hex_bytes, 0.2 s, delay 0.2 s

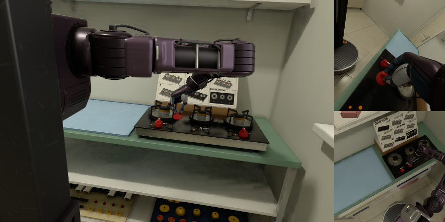R 61 285 828, 0 100 0, -98 0 18, 5, tips 11 30 104, 19 47 105, 4 47 105, -9 36 47, -18 35 42. Base. Camera 417, 2 33 94, 100 -6 0

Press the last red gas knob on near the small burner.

800800800800800800FFF800800800800800800800800800800800800800800800800616800
